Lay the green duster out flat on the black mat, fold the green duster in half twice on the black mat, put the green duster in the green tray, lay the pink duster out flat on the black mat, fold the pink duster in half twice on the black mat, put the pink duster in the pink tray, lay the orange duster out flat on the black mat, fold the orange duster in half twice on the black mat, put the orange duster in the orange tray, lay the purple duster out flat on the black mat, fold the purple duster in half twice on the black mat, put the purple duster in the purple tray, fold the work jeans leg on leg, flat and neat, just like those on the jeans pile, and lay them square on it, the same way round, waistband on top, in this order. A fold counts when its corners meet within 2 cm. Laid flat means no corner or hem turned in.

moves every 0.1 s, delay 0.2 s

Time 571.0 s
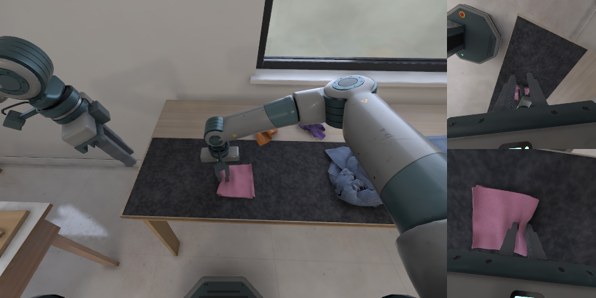C549 R500664350509600499400509502021e573563340 L438598325523596513452500588027e347546283 E500549

hold
hold
R501500499500500500490
R501500499500500500490
R501500499500500500490
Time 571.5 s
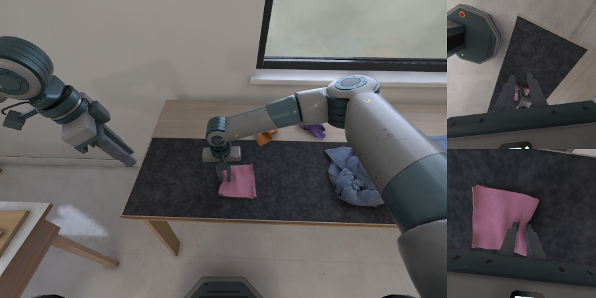C549 R501664350509600499400509502021e574563340 L438598325523596513452500588027e347546283 E500549

R501500499501500500494
R501500499501500500494
R501501499500500500495
R501501499500500500495
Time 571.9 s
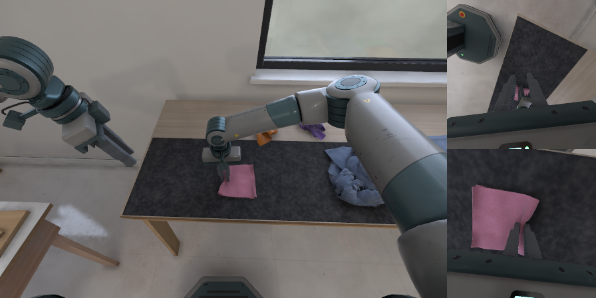C549 R501664350509600500400509502011e574563340 L438598325523596513452500588027e347546283 E500549

R501501499500500500495
hold
hold
R501500499500500500516
hold
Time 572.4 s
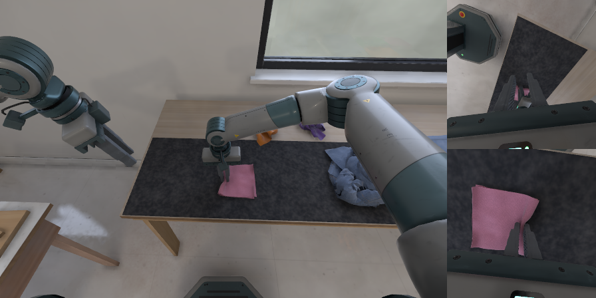C549 R501664350509600500400509502010e573563340 L438598325523596513452500588027e347546283 E500549

R501500499
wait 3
R501496499
R500492499
R499487500
R498483500
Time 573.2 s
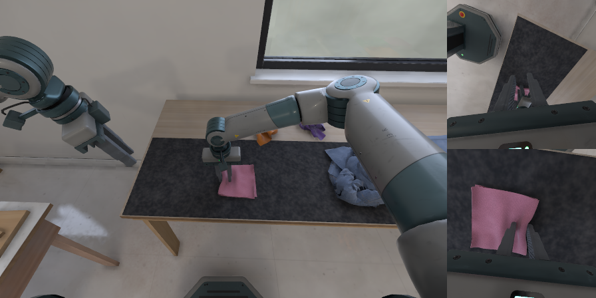C549 R501664350509600499400509502026e574563340 L438598325523596513452500588027e346546283 E500549

R498480500500500501500
R498479499500500502500
R496480499500500505500
R493481499500500507500
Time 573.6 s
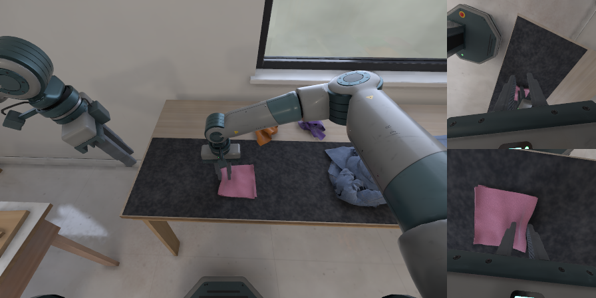C549 R500659350509600499400509502026e574559340 L438598325523596513452500588027e346546283 E500549

R493484499500500507500
R493487499500500505500
hold
hold
